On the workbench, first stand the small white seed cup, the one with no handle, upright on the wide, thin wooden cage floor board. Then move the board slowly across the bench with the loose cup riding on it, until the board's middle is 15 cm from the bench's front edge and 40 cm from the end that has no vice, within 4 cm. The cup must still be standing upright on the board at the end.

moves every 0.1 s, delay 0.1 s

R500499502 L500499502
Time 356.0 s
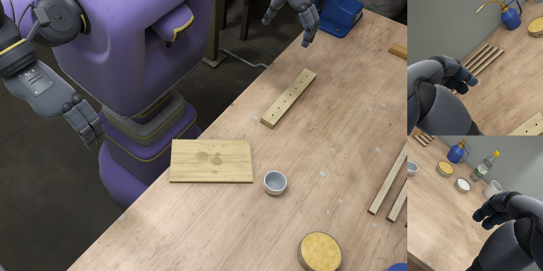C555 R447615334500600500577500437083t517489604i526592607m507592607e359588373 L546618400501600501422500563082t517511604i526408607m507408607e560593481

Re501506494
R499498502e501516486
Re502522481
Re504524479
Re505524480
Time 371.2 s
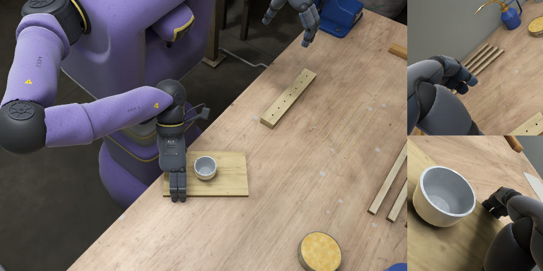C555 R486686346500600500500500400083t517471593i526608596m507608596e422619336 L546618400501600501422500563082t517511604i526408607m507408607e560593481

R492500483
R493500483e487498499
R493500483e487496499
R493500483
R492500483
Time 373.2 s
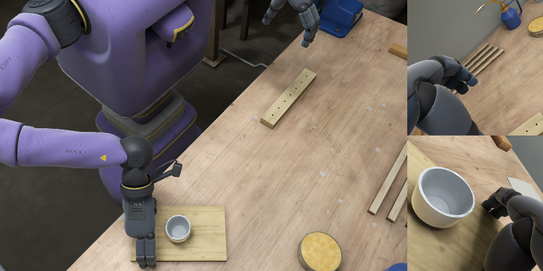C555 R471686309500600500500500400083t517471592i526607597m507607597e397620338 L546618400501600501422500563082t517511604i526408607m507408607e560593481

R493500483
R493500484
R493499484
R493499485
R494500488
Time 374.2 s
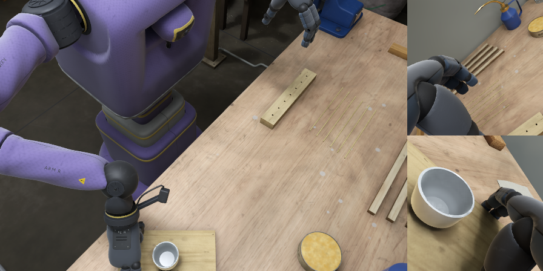C555 R466686297500600500500500400083t517471592i526606597m507606597e393621338 L546618400501600501422500563082t517511604i526408607m507408607e560593481

hold
Rt499504503i500498501
Rt500503502m500499500
Rt500501500i500499500m500499500
Rt500499499i500501499m500501499
Rt501498498i500504497m500504497
hold
Rt500499499
R500498501
R500495501t499500500
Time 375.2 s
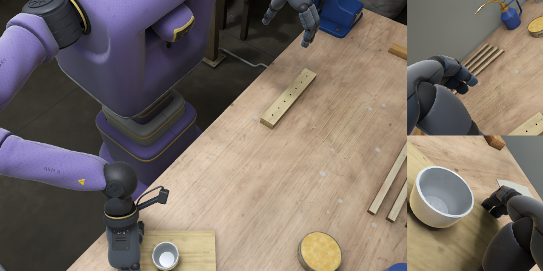C555 R466686297500600500500500400083t518469590i526610594m507610594e393621338 L546618400501600501422500563082t517511604i526408607m507408607e560593481

R500491501
R500484502
R500476503i500502499m500502499
R499468504e498490501
R498463505i500502499m500502499
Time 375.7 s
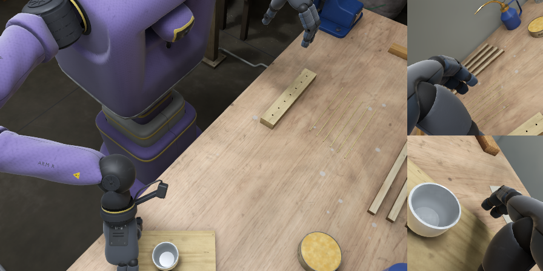C555 R466677297500600499500499400083t517469590i526612593m507612593e391619339 L546618400501600501422500563082t517511604i526408607m507408607e560593481

R497461508i500501499m500501499
R496462510i500501499m500501499
R495467510
R496475510
R497483508
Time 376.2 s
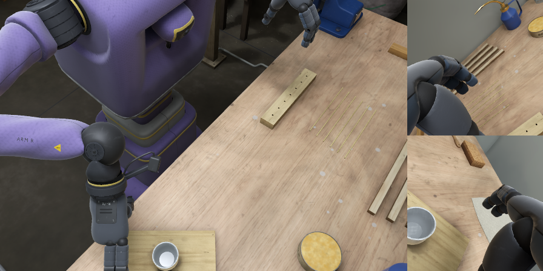C555 R464659301500600499500499400083t517469590i526613592m507613592e388616341 L546618400501600501422500563082t517511604i526408607m507408607e560593481

R498489506
R499494503
R500497502
hold
hold
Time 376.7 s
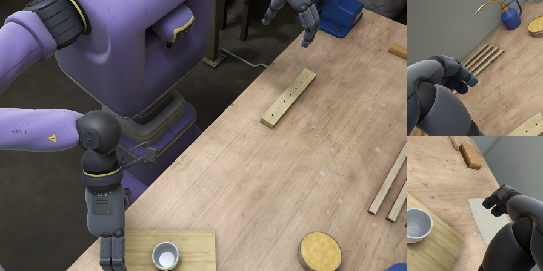C555 R463657302500600500500500400083t517469590i526613592m507613592e387615341 L546618400501600501422500563082t517511604i526408607m507408607e560593481

hold
hold
R500498502
hold
hold
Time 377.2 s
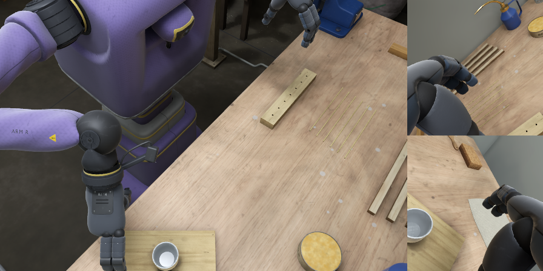C555 R463657303500600500500500400083t517469590i526613592m507613592e387615341 L546618400501600501422500563082t517511604i526408607m507408607e560593481

R500498502
hold
hold
hold
hold
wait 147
done
